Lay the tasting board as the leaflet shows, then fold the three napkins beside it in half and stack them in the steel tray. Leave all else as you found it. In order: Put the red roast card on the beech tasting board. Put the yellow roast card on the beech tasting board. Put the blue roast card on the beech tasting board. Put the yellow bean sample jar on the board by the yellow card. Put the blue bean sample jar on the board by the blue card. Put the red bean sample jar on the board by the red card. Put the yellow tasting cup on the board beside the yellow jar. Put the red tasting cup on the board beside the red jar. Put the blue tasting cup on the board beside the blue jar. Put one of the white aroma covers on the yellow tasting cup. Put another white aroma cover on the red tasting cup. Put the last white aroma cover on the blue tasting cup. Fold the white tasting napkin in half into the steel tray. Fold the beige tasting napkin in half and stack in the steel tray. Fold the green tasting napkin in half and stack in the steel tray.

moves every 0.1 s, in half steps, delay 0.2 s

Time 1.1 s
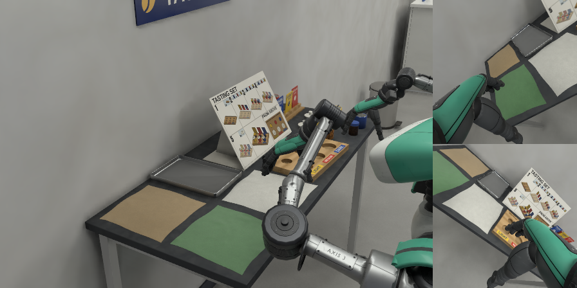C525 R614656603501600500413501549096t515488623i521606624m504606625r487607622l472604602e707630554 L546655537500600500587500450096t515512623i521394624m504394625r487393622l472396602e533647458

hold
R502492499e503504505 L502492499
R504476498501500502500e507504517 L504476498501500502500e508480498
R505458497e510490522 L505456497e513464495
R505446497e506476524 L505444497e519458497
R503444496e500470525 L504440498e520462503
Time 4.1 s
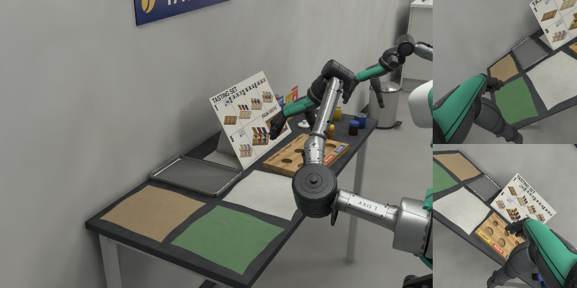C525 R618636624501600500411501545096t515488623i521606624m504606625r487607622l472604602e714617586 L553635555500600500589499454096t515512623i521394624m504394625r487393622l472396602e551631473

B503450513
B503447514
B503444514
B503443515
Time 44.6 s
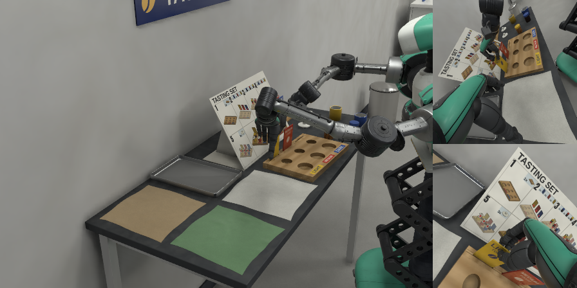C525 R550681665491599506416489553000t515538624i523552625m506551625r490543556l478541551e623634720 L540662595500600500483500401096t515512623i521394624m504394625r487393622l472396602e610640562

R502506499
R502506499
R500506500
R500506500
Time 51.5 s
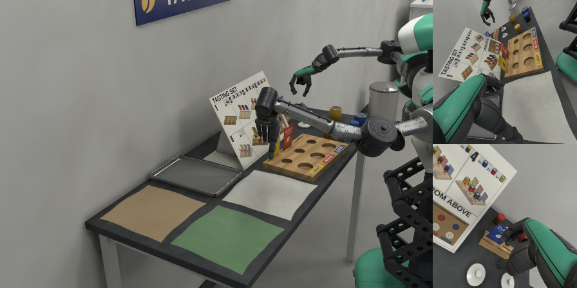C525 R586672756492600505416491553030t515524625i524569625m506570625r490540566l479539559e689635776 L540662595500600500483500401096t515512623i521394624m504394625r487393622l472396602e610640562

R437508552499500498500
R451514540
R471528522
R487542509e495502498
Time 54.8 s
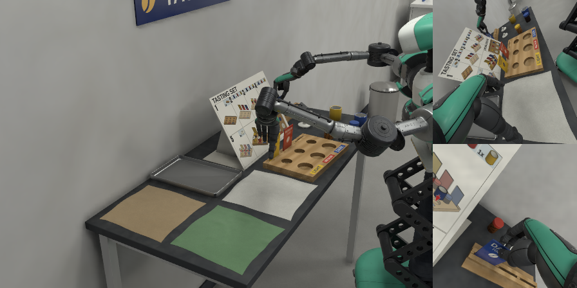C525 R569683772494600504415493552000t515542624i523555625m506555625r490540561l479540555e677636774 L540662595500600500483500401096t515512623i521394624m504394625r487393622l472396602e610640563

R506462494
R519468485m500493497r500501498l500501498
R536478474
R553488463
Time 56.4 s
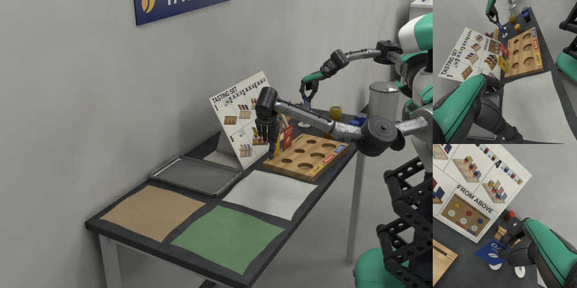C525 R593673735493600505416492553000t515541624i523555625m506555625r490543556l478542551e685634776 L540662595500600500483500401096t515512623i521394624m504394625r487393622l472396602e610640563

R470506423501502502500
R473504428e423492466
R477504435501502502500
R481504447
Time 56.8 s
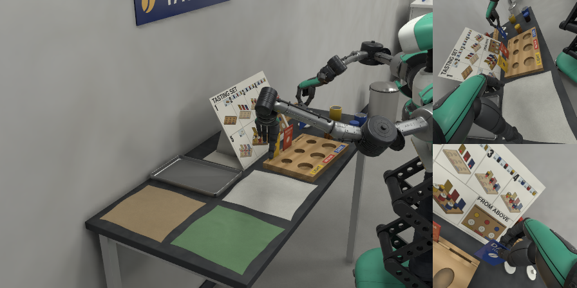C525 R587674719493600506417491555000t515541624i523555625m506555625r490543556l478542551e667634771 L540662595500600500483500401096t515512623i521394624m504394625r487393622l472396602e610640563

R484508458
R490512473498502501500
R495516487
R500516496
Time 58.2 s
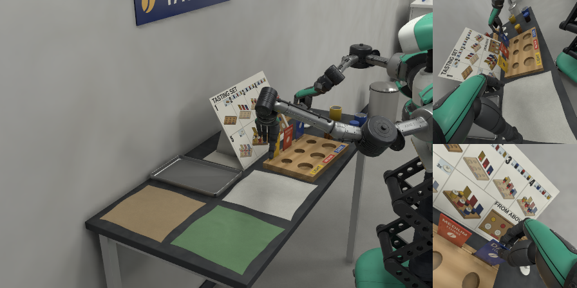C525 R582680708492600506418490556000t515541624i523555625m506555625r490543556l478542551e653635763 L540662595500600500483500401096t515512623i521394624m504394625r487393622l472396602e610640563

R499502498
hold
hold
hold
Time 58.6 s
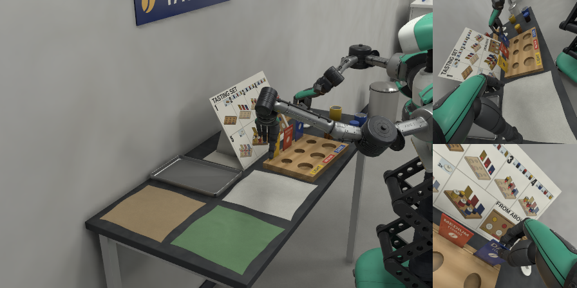C525 R581681707492600506418490556000t515541624i523555625m506555625r490543556l478542551e652635763 L540662595500600500483500401096t515512623i521394624m504394625r487393622l472396602e610640563

R501500502
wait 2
R500502500
hold
R500504500
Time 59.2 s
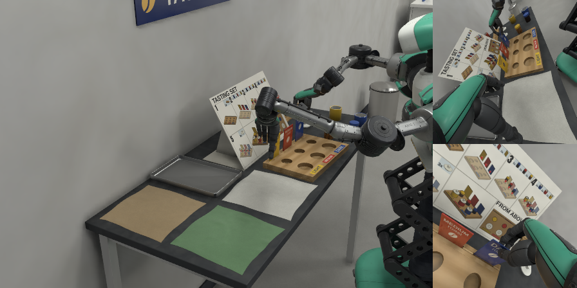C525 R581681708492600506418490556000t515541624i523555625m506555625r490543556l478542551e652635763 L540662595500600500483500401096t515512623i521394624m504394625r487393622l472396602e610640563

R500506500
R498508501
R498506501
R500506500
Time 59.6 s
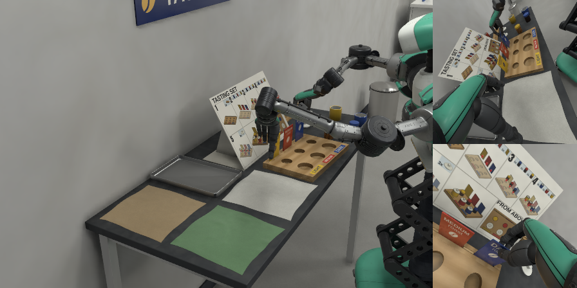C525 R581682707492600506418490556000t515541624i523555625m506555625r490543556l478542551e652636763 L540662595500600500483500401096t515512623i521394624m504394625r487393622l472396602e610640563

R500506500t501514495i499492497
R502506499
R502506499
R502508499
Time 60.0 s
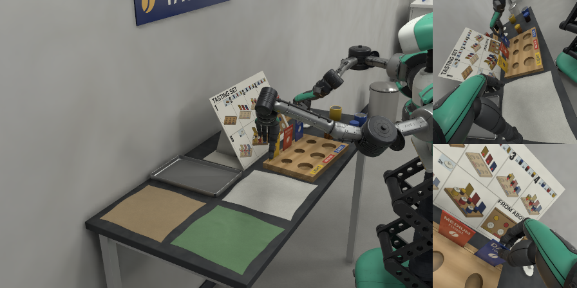C525 R581684708492600506418490556000t515541624i524555625m506555625r490543556l478542551e652636763 L540662595500600500483500401096t515512623i521394624m504394625r487393622l472396602e610640563

R500508500
R500506500
R500504500e500494500
R502504499
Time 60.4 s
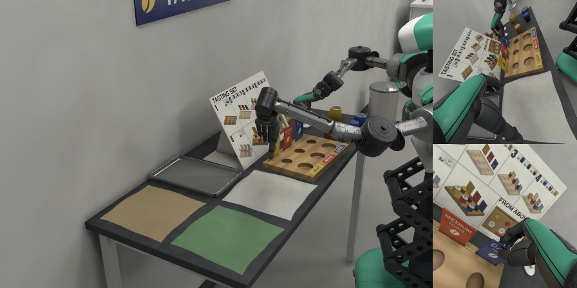C525 R581685707492600506418490556000t515541624i524554625m506554625r490543556l478542551e652637763 L540662595500600500483500401096t515512623i521394624m504394625r487393622l472396602e610640563

R500500500
hold
hold
hold
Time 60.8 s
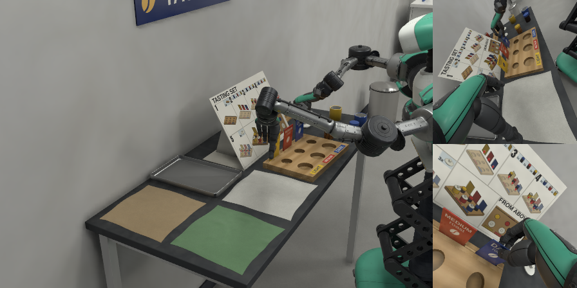C525 R581685707492600506418490556000t515541624i524554625m506554625r490543556l478542551e652636763 L540662595500600500483500401096t515512623i521394624m504394625r487393622l472396602e610640563

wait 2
Rt501509497i499495498m500496498
Rt500502500i500499500m500499500e499508498
R502500499t500499500i500501500m500501500
Rt500499500i500502500m500502500
R500500500t500498500i500502500m500502500
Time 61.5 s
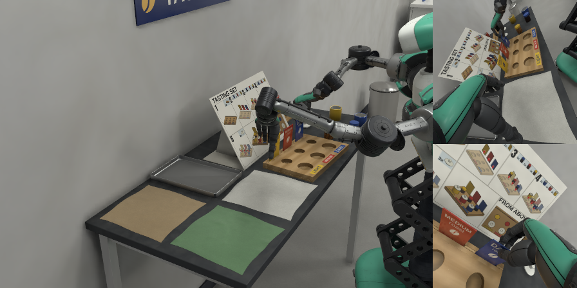C525 R581685708492600506418490556000t515540625i524555625m506555625r490543556l478542551e652637763 L540662595500600500483500401096t515512623i521394624m504394625r487393622l472396602e610640563

Rt500498500i500503500m500503500
Rt500492500i500506500m500506500r500499502l500499501
Rt500488500i500511500m500511500r500498505l501497503
Rt500487500i500511500m500511500r500499504l500499504
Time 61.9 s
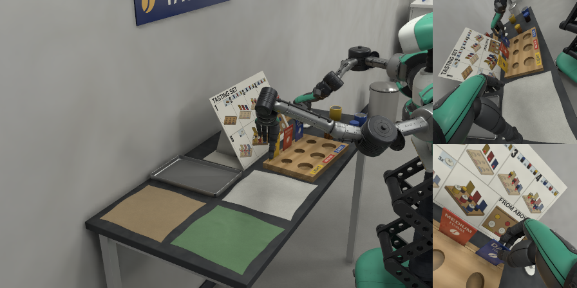C525 R581685707492600506418490556004t515538625i524557625m506557626r490543556l478542551e652637763 L540662595500600500483500401096t515512623i521394624m504394625r487393622l472396602e610640563

Rm500507500r500498506l500499503
Rr500499505l500501504
Rl501499504
Rr500500502l501499504
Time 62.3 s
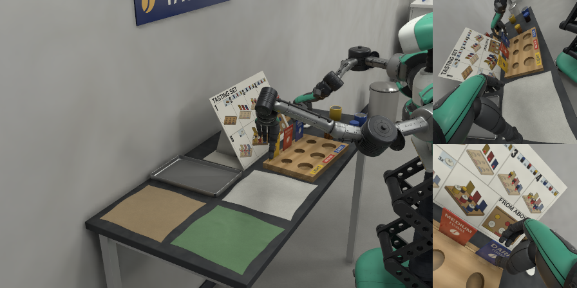C525 R581685707492600506418490556028t515525625i524569625m506569625r490542561l478540555e652637763 L540662595500600500483500401096t515512623i521394624m504394625r487393622l472396602e610640563

Ri499500500r500500502
hold
hold
R500492500t500497500i500503500m500503500
R497486499t500492500i500508500m500509500
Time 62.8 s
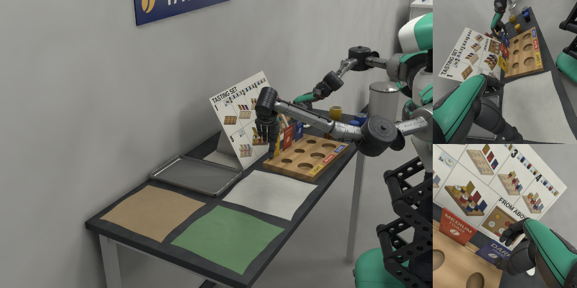C525 R581685707492600506418490556031t515524625i524570625m506569625r490540566l479539559e652637763 L540662595500600500483500401096t515512623i521394624m504394625r487393622l472396602e610640563

R498474501t500487500i500513500m500514500
R501466502t500486500i500514500m500514500
R503458501i500509500
R504454500
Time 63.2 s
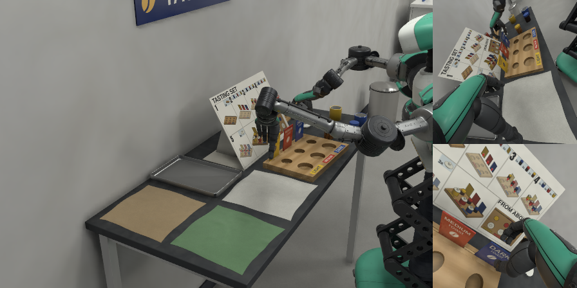C525 R581682707492600506418490556045t515517625i523577626m506577626r490541566l479539559e652636763 L540662595500600500483500401096t515512623i521394624m504394625r487393622l472396602e610640563

R514466504500490500500
R523482508501476497500
R533494514500468496500
R538498516500464496500
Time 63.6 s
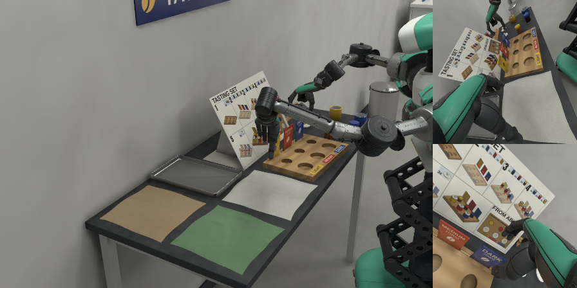C525 R582674708492599506417490554064t515507625i523586626m506586625r490541566l479539559e654634764 L540662595500600500483500401096t515512623i521394624m504394625r487393622l472396602e610640563

R541504517500462496500
R540504515498462496500
R541504517498462496500
R539502518500462496500
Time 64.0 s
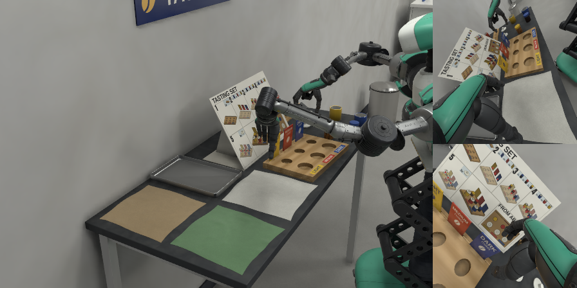C525 R589674711493600504405492532064t515507625i523586626m506586625r490541566l479539559e666634771 L540662595500600500483500401096t515512623i521394624m504394625r487393622l472396602e610640563

R539504518500462496500
R539506518500462496500
R539506518498462496500
R540504515498462496500
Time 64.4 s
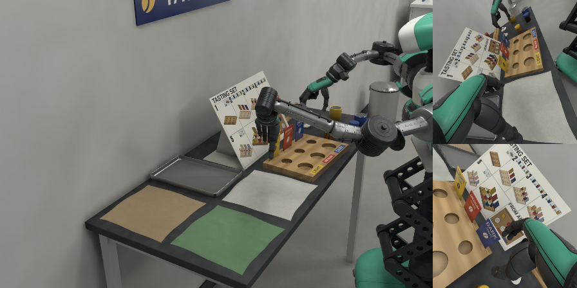C525 R597675714495600503400495504064t515507625i523586626m506586625r490541566l479539559e682635775 L540662595500600500483500401096t515512623i521394624m504394625r487393622l472396602e610640563

R540502515500464496500
R539502518500464496500
R536512517500462496500
R533522514500462496500
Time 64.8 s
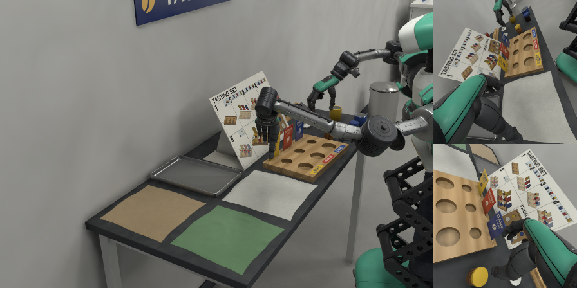C525 R606676717497600501403498477064t515507625i523586626m506586625r490541566l479539559e697635776 L540662595500600500483500401096t515512623i521394624m504394625r487393622l472396602e610640563

R527536513498462496500
R522548511499462498500
R515556508500466500500
R512560505500472500500
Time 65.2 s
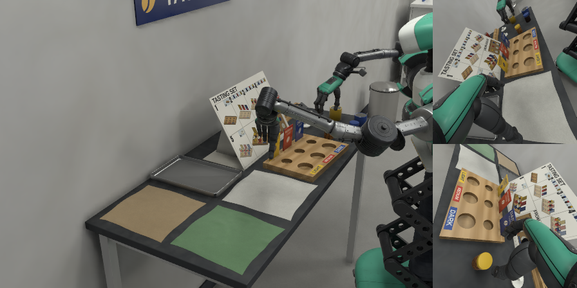C525 R613680720500600501412500452064t515507625i523586626m506586625r490541566l479539559e707635775 L540662595500600500483500401096t515512623i521394624m504394625r487393622l472396602e610640563

R508560502500482500500
R505556502
R503546501
R500536500
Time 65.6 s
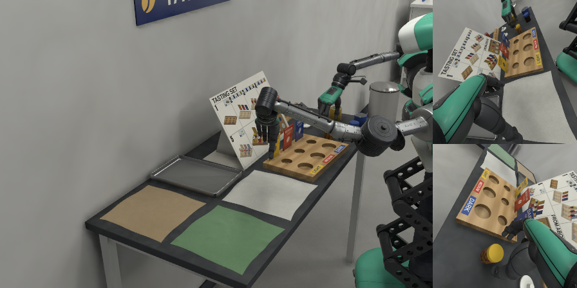C525 R615692721500600500424500435064t515507625i523586626m506586625r490541566l479539559e708636775 L540662595500600500483500401096t515512623i521394624m504394625r487393622l472396602e610640563

R500526500
R500518500
hold
hold
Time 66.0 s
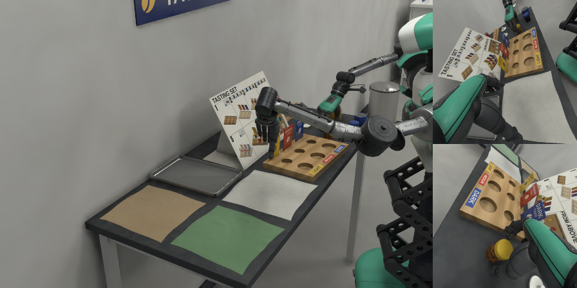C525 R616701721500600501424500435064t515507625i523586626m506586625r490541566l479539559e707636775 L540662595500600500483500401096t515512623i521394624m504394625r487393622l472396602e610640563

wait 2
Ri500498500m500497500
Rt500503500i500496500m500495500
Ri500495500m500495500
Ri500495500m500495500
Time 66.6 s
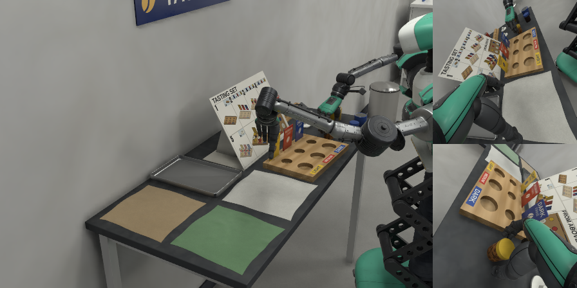C525 R615702721500600501424500435064t515507625i523586626m506586625r490541566l479539559e707636775 L540662595500600500483500401096t515512623i521394624m504394625r487393622l472396602e610640563

Rt500502500i500495500m500495500
Rt500502500i500495500m500495500
Rt500503500i500495500m500495500
Ri500495500m500495500
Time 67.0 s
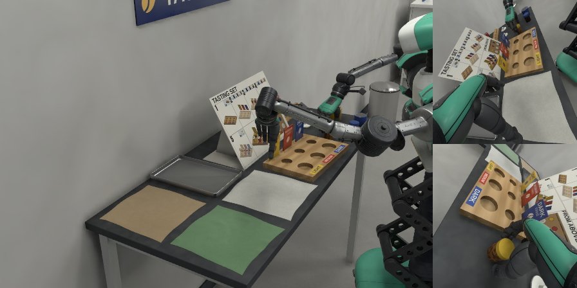C525 R615702721500600501424500435055t515510625i523580626m506579626r490541566l479539559e707636775 L540662595500600500483500401096t515512623i521394624m504394625r487393622l472396602e610640563

Rt500504500i500495500m500495500
Rt500504500i500495500m500495500
Rt500505500i500495500m500495500
Rt500505500i500494500m500494500
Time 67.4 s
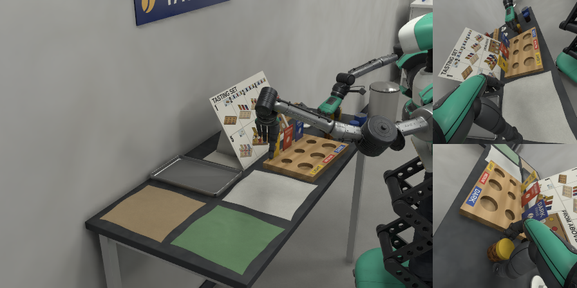C525 R615702721500600501424500435045t515513625i523573626m506573625r490541566l479539559e707636775 L540662595500600500483500401096t515512623i521394624m504394625r487393622l472396602e610640563

Rt500506500i500494500m500494500
Rt500502500i500497500m500497500
Rt501508499i500497499m500497499r500500499
Rt501515497i499494498m500495497r500500497l500500498
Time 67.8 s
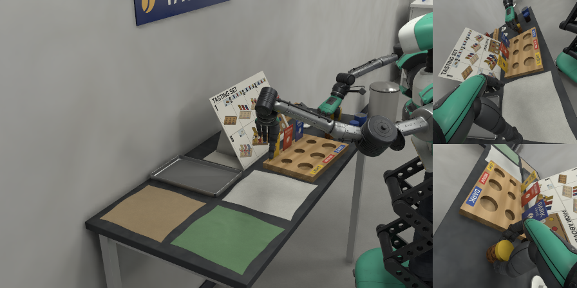C525 R615702721500600501424500435035t515517625i524567626m506567626r490541566l479539559e707636775 L540662595500600500483500401096t515512623i521394624m504394625r487393622l472396602e610640563

Rt502520495i499492497m500492496l501500497
Rt501519496r500500497
Rt501519496i499489498m500490497r500500497l501501497
Ri499489498
Rr500500497l500500498
